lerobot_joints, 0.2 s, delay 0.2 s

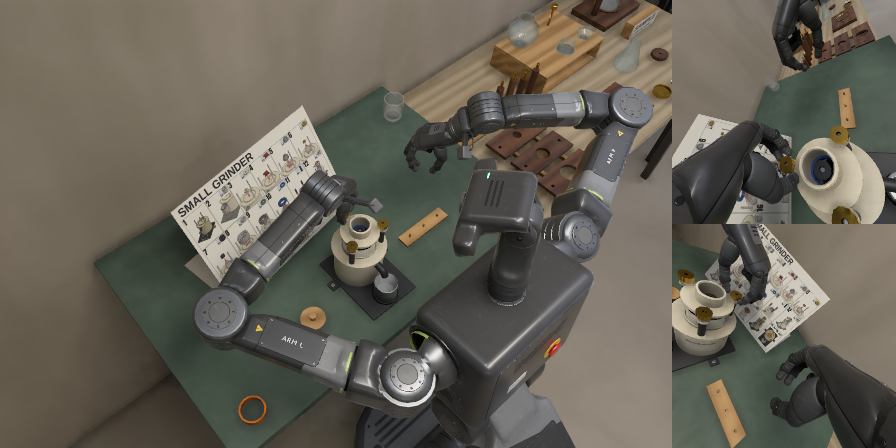R joints 128 72 -106 130 -91 62 -149, 407 -220 1002, 0 0 -100, 87 50 0, 26, tips 15 26 124, 24 67 125, 6 67 125, -10 40 66, -22 39 60. L joints 101 34 -83 113 83 -63 25, 441 4 982, 0 0 -100, -55 84 0, 26, tips 18 -26 124, 24 -66 125, 6 -68 125, -10 -42 57, -22 -41 53. Torso joints 230. Base. Camera -160 529 2078, 44 -37 -82, -65 -76 -1
{"right_j1.pos": 127.5, "right_j2.pos": 71.6, "right_j3.pos": -105.8, "right_j4.pos": 129.6, "right_j5.pos": -91.4, "right_j6.pos": 62.2, "right_j7.pos": -148.8, "right_grip.pos": 27, "right_thumb_x.pos": 15.4, "right_thumb_y.pos": 26.4, "right_thumb_z.pos": 124.0, "right_index_x.pos": 23.9, "right_index_y.pos": 66.7, "right_index_z.pos": 124.9, "right_middle_x.pos": 6.1, "right_middle_y.pos": 67.2, "right_middle_z.pos": 125.0, "right_ring_x.pos": -10.0, "right_ring_y.pos": 40.0, "right_ring_z.pos": 66.0, "right_little_x.pos": -21.6, "right_little_y.pos": 39.5, "right_little_z.pos": 59.6, "left_j1.pos": 101.4, "left_j2.pos": 34.1, "left_j3.pos": -83.2, "left_j4.pos": 112.6, "left_j5.pos": 83.1, "left_j6.pos": -63.4, "left_j7.pos": 25.2, "left_grip.pos": 27, "left_thumb_x.pos": 18.2, "left_thumb_y.pos": -26.4, "left_thumb_z.pos": 123.7, "left_index_x.pos": 24.4, "left_index_y.pos": -66.4, "left_index_z.pos": 124.9, "left_middle_x.pos": 5.6, "left_middle_y.pos": -67.8, "left_middle_z.pos": 125.2, "left_ring_x.pos": -10.3, "left_ring_y.pos": -41.9, "left_ring_z.pos": 57.4, "left_little_x.pos": -22.2, "left_little_y.pos": -41.4, "left_little_z.pos": 52.8, "t1.pos": 230.2, "forward.pos": 0.0, "left.pos": 0.0, "turn_left.pos": 0.0}

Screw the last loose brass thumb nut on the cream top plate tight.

{"right_j1.pos": 127.5, "right_j2.pos": 71.6, "right_j3.pos": -105.8, "right_j4.pos": 129.6, "right_j5.pos": -91.5, "right_j6.pos": 62.1, "right_j7.pos": -148.8, "right_grip.pos": 27, "right_thumb_x.pos": 15.2, "right_thumb_y.pos": 26.2, "right_thumb_z.pos": 124.0, "right_index_x.pos": 23.9, "right_index_y.pos": 66.8, "right_index_z.pos": 124.9, "right_middle_x.pos": 6.0, "right_middle_y.pos": 67.1, "right_middle_z.pos": 125.0, "right_ring_x.pos": -10.1, "right_ring_y.pos": 40.0, "right_ring_z.pos": 66.1, "right_little_x.pos": -21.0, "right_little_y.pos": 39.6, "right_little_z.pos": 59.0, "left_j1.pos": 103.2, "left_j2.pos": 33.6, "left_j3.pos": -85.1, "left_j4.pos": 114.4, "left_j5.pos": 78.8, "left_j6.pos": -64.2, "left_j7.pos": 35.0, "left_grip.pos": 29, "left_thumb_x.pos": 15.7, "left_thumb_y.pos": -25.3, "left_thumb_z.pos": 123.7, "left_index_x.pos": 23.7, "left_index_y.pos": -68.2, "left_index_z.pos": 124.9, "left_middle_x.pos": 6.6, "left_middle_y.pos": -68.7, "left_middle_z.pos": 125.2, "left_ring_x.pos": -10.1, "left_ring_y.pos": -39.1, "left_ring_z.pos": 63.9, "left_little_x.pos": -21.2, "left_little_y.pos": -39.3, "left_little_z.pos": 58.6, "t1.pos": 230.5, "forward.pos": -0.1, "left.pos": 0.1, "turn_left.pos": 0.0}
